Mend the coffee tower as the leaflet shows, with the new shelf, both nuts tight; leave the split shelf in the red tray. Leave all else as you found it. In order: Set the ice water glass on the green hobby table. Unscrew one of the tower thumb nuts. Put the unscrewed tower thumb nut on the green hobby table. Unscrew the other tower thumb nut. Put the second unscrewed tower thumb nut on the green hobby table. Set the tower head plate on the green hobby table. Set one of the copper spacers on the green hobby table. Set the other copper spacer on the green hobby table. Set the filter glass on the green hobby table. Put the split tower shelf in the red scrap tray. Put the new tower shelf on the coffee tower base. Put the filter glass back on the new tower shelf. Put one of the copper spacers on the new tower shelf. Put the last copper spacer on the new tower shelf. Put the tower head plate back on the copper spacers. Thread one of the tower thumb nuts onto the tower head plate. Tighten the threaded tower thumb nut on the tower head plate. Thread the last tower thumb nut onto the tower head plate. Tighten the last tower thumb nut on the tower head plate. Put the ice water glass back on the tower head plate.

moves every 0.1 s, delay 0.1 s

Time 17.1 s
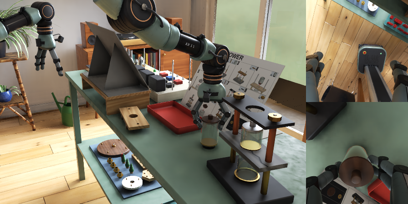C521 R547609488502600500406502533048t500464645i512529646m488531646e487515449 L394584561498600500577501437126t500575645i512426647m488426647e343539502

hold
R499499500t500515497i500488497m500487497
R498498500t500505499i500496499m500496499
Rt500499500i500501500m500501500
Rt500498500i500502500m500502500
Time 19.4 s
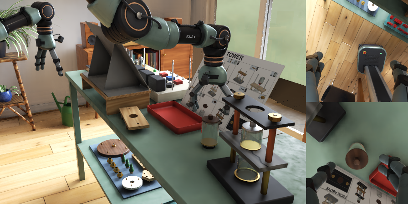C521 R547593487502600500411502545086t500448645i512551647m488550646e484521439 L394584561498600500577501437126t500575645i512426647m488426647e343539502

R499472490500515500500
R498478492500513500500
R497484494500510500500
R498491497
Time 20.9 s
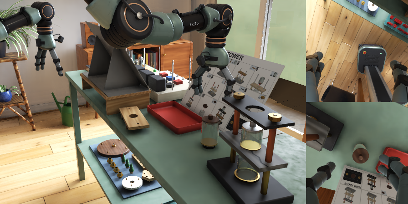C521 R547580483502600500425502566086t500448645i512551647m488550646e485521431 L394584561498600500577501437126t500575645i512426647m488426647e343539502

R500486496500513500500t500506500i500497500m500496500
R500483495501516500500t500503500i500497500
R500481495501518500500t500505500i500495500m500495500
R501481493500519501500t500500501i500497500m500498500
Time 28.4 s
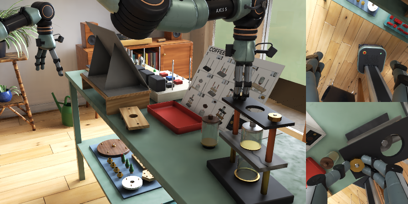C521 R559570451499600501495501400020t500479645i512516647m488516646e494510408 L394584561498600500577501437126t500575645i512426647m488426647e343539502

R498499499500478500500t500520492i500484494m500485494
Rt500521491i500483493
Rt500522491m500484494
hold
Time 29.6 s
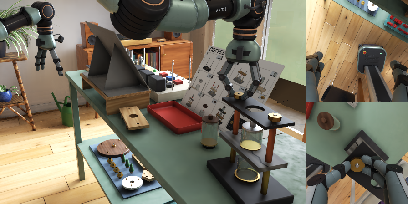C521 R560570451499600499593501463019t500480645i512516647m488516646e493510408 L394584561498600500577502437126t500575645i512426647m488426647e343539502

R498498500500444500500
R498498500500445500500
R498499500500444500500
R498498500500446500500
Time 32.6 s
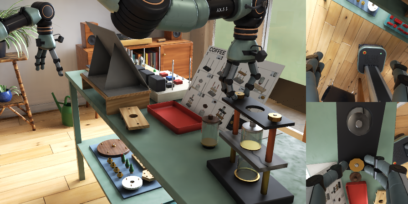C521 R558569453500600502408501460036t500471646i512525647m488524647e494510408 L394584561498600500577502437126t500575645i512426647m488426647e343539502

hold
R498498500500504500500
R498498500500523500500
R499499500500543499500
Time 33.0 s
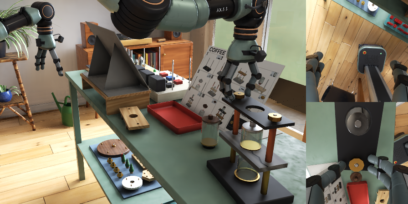C521 R558569453500600502406500466043t500469646i512529647m488529647e494510408 L394584561498600500577501437126t500575645i512426647m488426647e343539502

R499499500500553499500
R498498500500556500500
R497498499500556500500
R498499499500556500500
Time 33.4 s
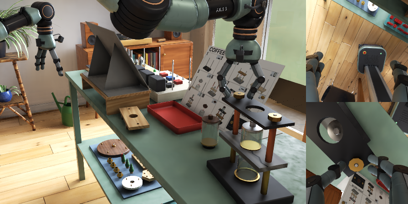C521 R559569454501600501409501540043t500469646i512529647m488529647e494510407 L394584561498600500577501437126t500575645i512426647m488426647e343539502

R498499500500556500500
R498498500500555500500
R498498500500556500500
R499499499500557500500
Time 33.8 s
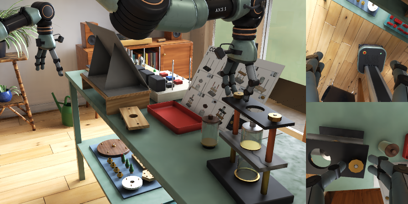C521 R560569454502600499466501594043t500469646i512529647m488529647e493510407 L394584561498600500577501437126t500575645i512426647m488426647e343539502

R499499500500557500500
R499498500500556500500
R498498500500557500500
R498499500500557500500
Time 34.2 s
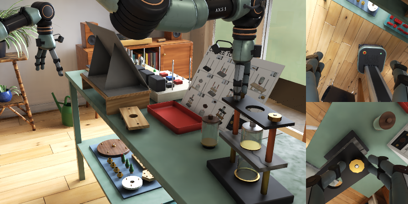C521 R561569453500600498547501588043t500469646i512529647m488529647e493510407 L394584561498600500577502437126t500575645i512426647m488426647e343539502

R498499500500555500500
R499498500500556499500
R499498499500557499500
R498499499500556500500
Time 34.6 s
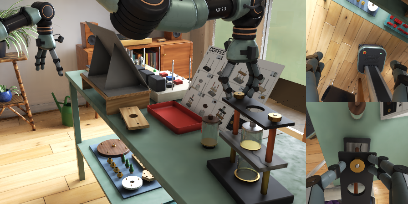C521 R561569452500600498596501527043t500469646i512529647m488529647e493510408 L394584561498600500577502437126t500575645i512426647m488426647e343539502

R498499499500557500500
R498498500500556500500
R499498500500556500500
R499499500500555500500
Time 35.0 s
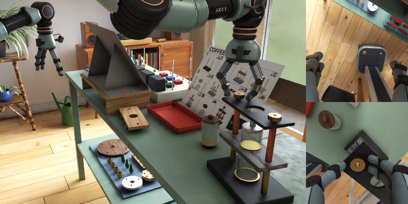C521 R560569451498600499585501448043t500469646i512529647m488529647e493510408 L394584561498600500577502437126t500575645i512426647m488426647e343539502

R499499500500556499500
R498499500500556499500
R498498500500556500500
R498498501500556500500
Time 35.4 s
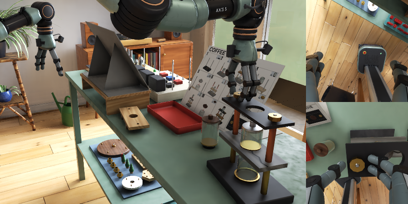C521 R559570451499600501521501402043t500469646i512529647m488529647e494510408 L394584561498600500577501437126t500575645i512426647m488426647e343539502

R499498500500556500500
R499499500500552500500
R499499499500535500500
R498498500
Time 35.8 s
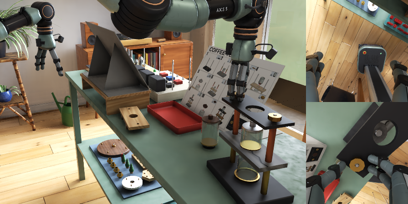C521 R558569452499600502447501415043t500469646i512529647m488529647e494510408 L394584561498600500577501437126t500575645i512426647m488426647e343539502

R498498500
Rt500505500i500495500m500495500
Rt500506500i500494500
Rt500506500m500495500
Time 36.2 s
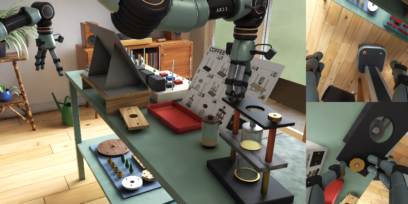C521 R558569452499600502443501418039t500472646i512527647m488527647e494510408 L394584561498600500577501437126t500575645i512426647m488426647e343539502

Rt500506500i500494500m500495500
Rt500506500i500494500m500495500
Rt500506500i500494500m500495500
Rt500502500i500494500m500495500
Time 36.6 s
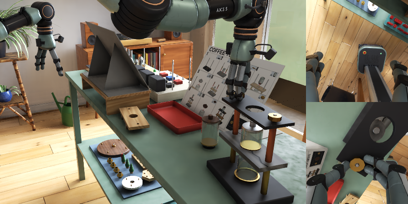C521 R558569452499600502444501417026t500478646i512520647m488521647e494510408 L394584561498600500577502437126t500575645i512426647m488426647e343539502

Rt500501499i500499500m500495500
R498499499500497500500m500495500
R498499499500478500500m500497500
R499499499500457500500t500511497i500492498m500495498
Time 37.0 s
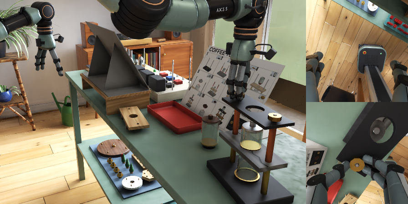C521 R558569452499600502448501415023t500478646i512519647m488517647e494510408 L394584561498600500577501437126t500575645i512426647m488426647e343539502

R499499500500446500500t500518494i500487496m500491496
R499499500500444499500t500516494i500488496
R498498500500444499500t500517493i500487495m500489495
R499498499500443500500t500516494
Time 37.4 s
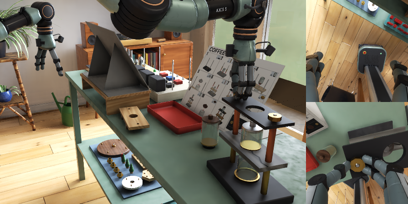C521 R559570452499600500521501402020t500480646i512518647m488517647e494510408 L394584561498600500577501437126t500575645i512426647m488426647e343539502

R499498499500443500500
R499498500500443500500t500518493i500486495m500487496
R499498500500443500500t500520492i500484494m500486495
R499498500500444500500t500522490i500483493m500484494
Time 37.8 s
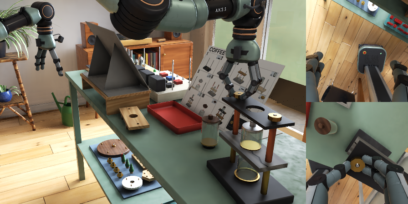C521 R560570451498600499587501450020t500481646i512518647m488516646e493510408 L394584561498600500577501437126t500575645i512426647m488426647e343539502

R498497500501445500500
R498497501501444500500
R498497501500444500500
R498497501500444500500
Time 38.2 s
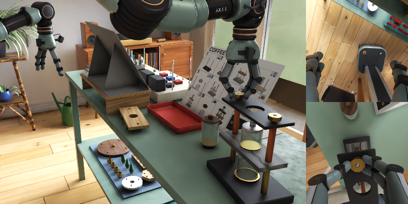C521 R561569452499600499596501528019t500481645i512517647m488516646e493510407 L394584561498600500577502437126t500575645i512426647m488426647e343539502

R498497501500443500500
R498497501500444500500
R497497501500444500500
R497497501500444500500
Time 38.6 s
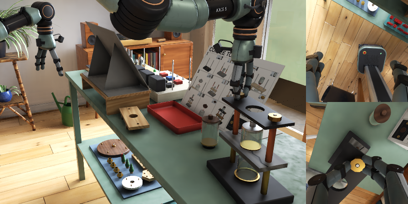C521 R561569453501600498546501589019t500481645i512517647m488516646e493510407 L394584561498600500577502437126t500575645i512426647m488426647e343539502

R497497501500443500500
R497497501500443500500
R497498501500444500500
R496498501500444500500
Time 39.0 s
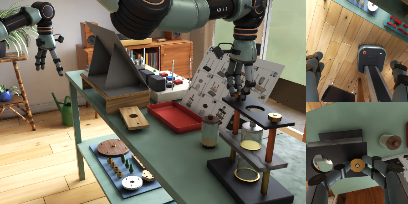C521 R560569453502600499466501594019t500481645i512517647m488516646e493510407 L394584561498600500577502437126t500575645i512426647m488426647e343539502

R496497501500443500500
R496497500500444501500
R496497500500444501500
R496496500500443500500
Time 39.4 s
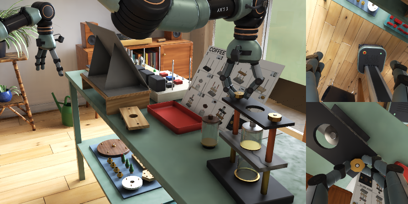C521 R559569454501600501408501540019t500480645i512517646m488516646e494510407 L394584561498600500577502437126t500575645i512426647m488426647e343539502

R496496500500443500500
R497496499500447500500
R497496499500466500500
hold
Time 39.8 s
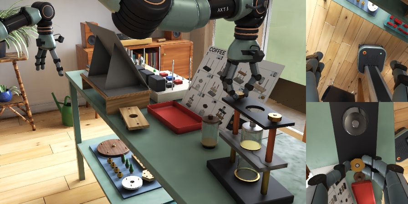C521 R559569453500600502407501464019t500480645i512517646m488516646e494510407 L394584561498600500577502437126t500575645i512426647m488426647e343539502

R497496499
hold
Rt500517493i500487495m500488495
Rt500506498i500496499m500496499
Rt500499500i500501500m500501500
Rt500498500i500502500m500502500
Rt500498500i500503500m500503500
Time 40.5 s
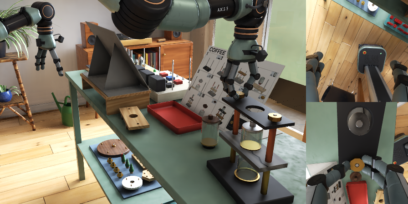C521 R558569453500600502408501460022t500479646i512518647m488516647e494510407 L394584561498600500577502437126t500575645i512426647m488426647e343539502

Rt500497500i500504500m500504500
Rt500491499i500510500m500511500
Rt500491499
Rt500496500
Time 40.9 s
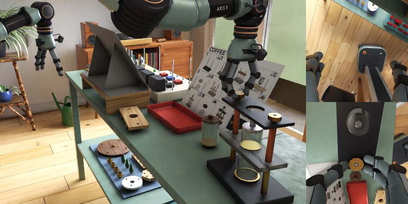C521 R558568453500600502408501461032t500474646i512523647m488522647e494510407 L394584561498600500577501437126t500575645i512426647m488426647e343539502

hold
R498498500500503499500
R498498500500522500500t500501500
R498498499500543500500
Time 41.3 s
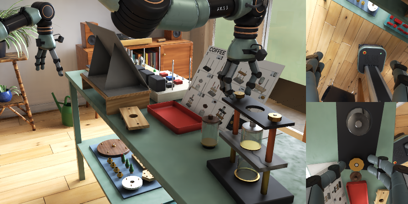C521 R558569453500600502408501462042t500469646i512529647m488529647e494510407 L394584561498600500577501437126t500575645i512426647m488426647e343539502

R499498500500555500500
R499499500500556500500
R498499500500557500500
R498499500500556500500
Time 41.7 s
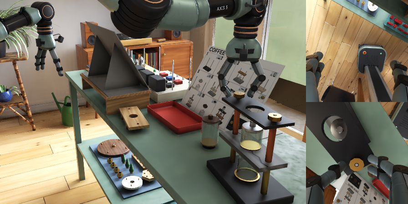C521 R559568454501600501405501531042t500470646i512529647m488529647e494510407 L394584561498600500577502437126t500575645i512426647m488426647e343539502

R498498500500556500500
R498498500500556500500
R498499499500557500500
R498499499500557500500
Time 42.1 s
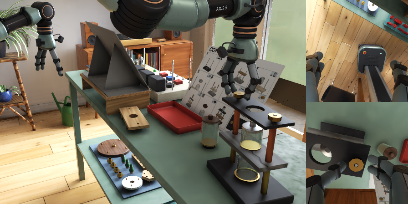C521 R560568454502600500457501590042t500470646i512529647m488529647e494510406 L394584561498600500577501437126t500575645i512426647m488426647e343539502

R499499500500556500500
R499499500500557500500
R499499500500556500500
R498499500500557500500
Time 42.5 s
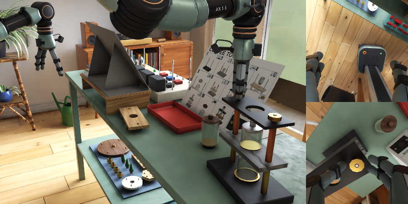C521 R561569453501600499536501593042t500470646i512529647m488529647e494510407 L394584561498600500577502437126t500575645i512426647m488426647e343539502

R498498500500556500500
R498498499500555500500
R498499499500556500500
R498499500500557500500
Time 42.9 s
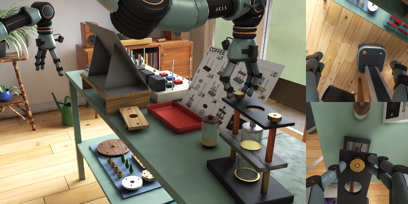C521 R561569452499600498593501537042t500470646i512529647m488529647e494510407 L394584561498600500577501437126t500575645i512426647m488426647e343539502

R498499500500557500500
R498499500500557499500
R498499500500556499500
R498498500500556500500
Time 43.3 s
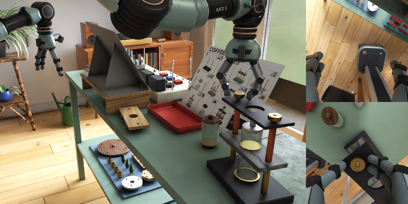C521 R560569451498600499590501457042t500470646i512529647m488529647e494510407 L394584561498600500577501437126t500575645i512426647m488426647e343539502

R498498500500556500500
R499499500500557500500
R499499500500556500500
R499499500500557500500
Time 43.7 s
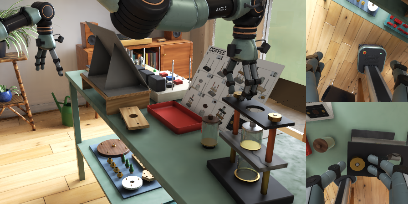C521 R559569451498600500531501405042t500470646i512529647m488529647e494510408 L394584561498600500577501437126t500575645i512426647m488426647e343539502

R498499500500556500500
R498499500500552500500
R499498500500533500500
R499498500500513499500
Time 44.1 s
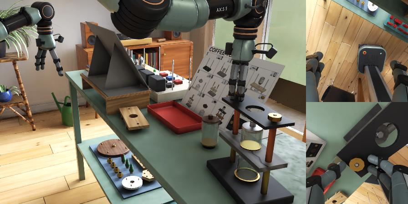C521 R558569452499600502453501412042t500470646i512529647m488529647e494510408 L394584561498600500577501437126t500575645i512426647m488426647e343539502

hold
R498499499t500505500i500495500m500496500
Rt500506500m500495500
Rt500506500i500495500m500495500
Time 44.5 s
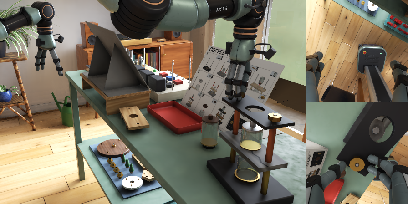C521 R558569452500600502443501418041t500471646i512528647m488528647e494510407 L394584561498600500577501437126t500575645i512426647m488426647e343539502

Rt500506500i500495500m500495500
Rt500506500i500495500m500495500
Rt500506500i500495500m500495500
Rt500500499i500495500m500495500
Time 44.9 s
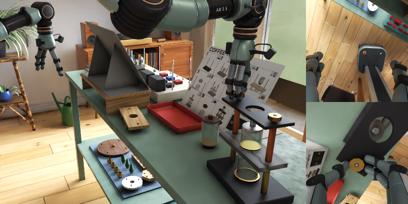C521 R558569452500600502443501418027t500478646i512522647m488522647e494510407 L394584561498600500577501437126t500575645i512426647m488426647e343539502

Rt500499499i500495500m500495500
R498499499500497500500i500499500m500495500
R498499500500478500500m500495500
R499499500500457500500i500498500m500499500
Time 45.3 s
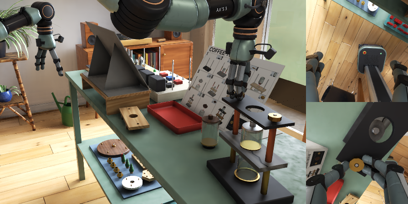C521 R558569452500600502445501417024t500477646i512518647m488517647e494510407 L394584561498600500577502437126t500575645i512426647m488426647e343539502

R499498500500446500500t500509497i500492497m500495498
R499498500500444500500t500517494i500486495m500490496
R499498501500444500500t500522491i500482493m500485494
R499497501500444500500m500485494
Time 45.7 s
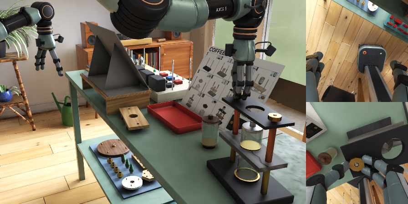C521 R558569451498600501512501401021t500478645i512518647m488515646e494510408 L394584561498600500577501437126t500575645i512426647m488426647e343539502

R499497501500444499500i500481493
R499497501501444499500
R499497502501443500500
R499497502500443500500
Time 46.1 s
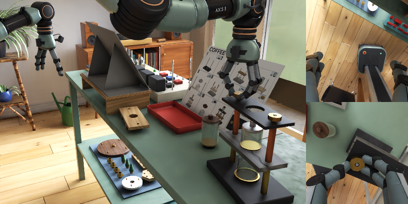C521 R560569451499600499580501440019t500480645i512518647m488514646e493510407 L394584561498600500577502437126t500575645i512426647m488426647e343539502

R499497502500443500500
R498498503501442500500
R498498502501444500500
R497498502500444500500
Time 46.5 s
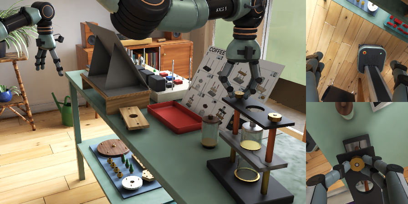C521 R561569451499600498598501519019t500479645i512518647m488514646e493510407 L394584561498600500577502437126t500575645i512426647m488426647e343539502

R497498502500443500500
R496498502500444501500
R496497502500443501500
R496498502500443500500
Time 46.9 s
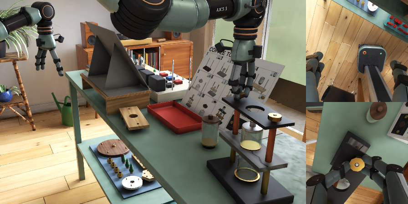C521 R561569452501600498554501584019t500479645i512518647m488514646e494510407 L394584561498600500577502437126t500575645i512426647m488426647e343539502

R496498501500444500500
R495498501500444501500
R495498500500443501500
R495498500500444500500
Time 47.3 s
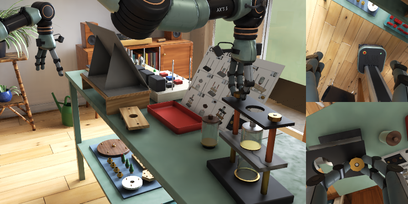C521 R561569454502600499475501597019t500479645i512517647m488513646e494510407 L394584561498600500578502437126t500575645i512426647m488426647e343539502

R495498499500443500500
R496498499500443500500
R496497499499443500500
R496496498499443500500
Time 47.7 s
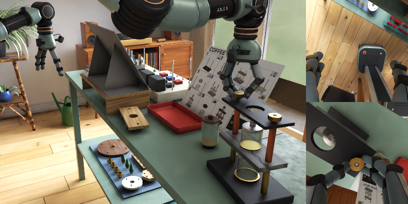C521 R560569454502600501413501549019t500479645i512517647m488513646e494510407 L394584561498600500578502437126t500575645i512426647m488426647e343539502

R497496498500444500500
R498496498500447500500
R498496498500465500500
hold
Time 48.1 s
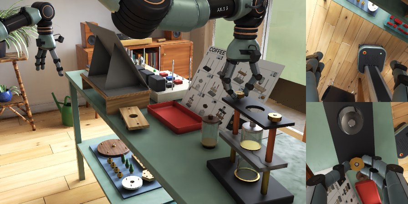C521 R558569454500600502404501472019t500479645i512518647m488513646e494510407 L394584561498600500577502437126t500575645i512426647m488426647e343539502

hold
hold
Rt500510497i500490497m500493498
Rt500499500i500499500m500499500
Rt500499500i500501500m500501500
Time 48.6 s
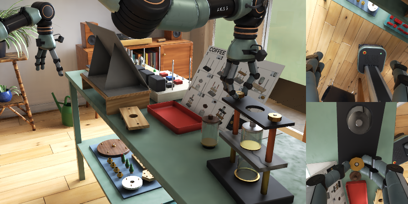C521 R558569453500600502408500460020t500479645i512518647m488513646e494510408 L394584561498600500577502437126t500575645i512426647m488426647e343539502

Rt500498500i500503500m500502500
R499497498499500499500t500497499i500504499m500504499
Rt500492499i500509499m500512499
R499499499t500491500i500509499m500516499
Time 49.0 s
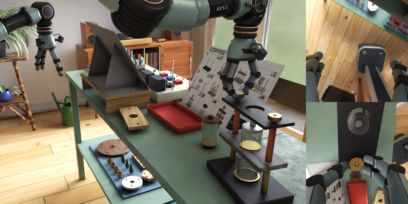C521 R558568453500600501408501460027t500475645i512521647m488517646e494510408 L394584561498600500577501437126t500575645i512426647m488426647e343539502

Rt500495501i500507500m500513500
Rt500500501m500505501
hold
R498498500501512500500t500501500
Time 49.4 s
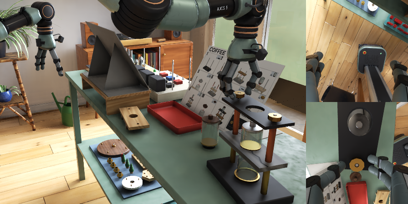C521 R558568453500600501408501460044t500469646i512529647m488530647e494510408 L394584561498600500577501437126t500575645i512426647m488426647e343539502

R498499500501534500500m500499500
R498499499500550500500
R498499499500556500500
R498498500500557500500
